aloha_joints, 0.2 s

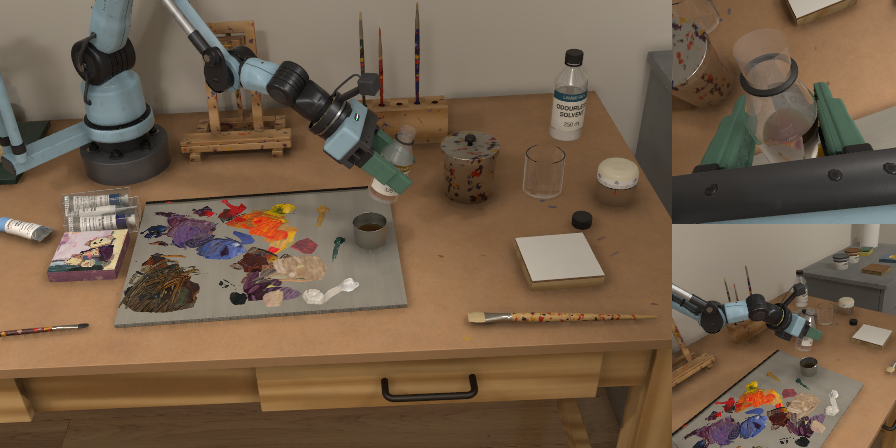R joints -10 29 135 27 47 143, 524 160 110, 61 44 -66, 58 -81 0, 51. Camera 1205 -619 753, -60 56 -58, 71 70 -6
[-0.168, 0.510, 2.358, 0.464, 0.828, 2.503, 0.55]

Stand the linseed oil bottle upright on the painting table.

[-0.188, 0.601, 2.385, 0.546, 0.750, 2.451, 0.49]
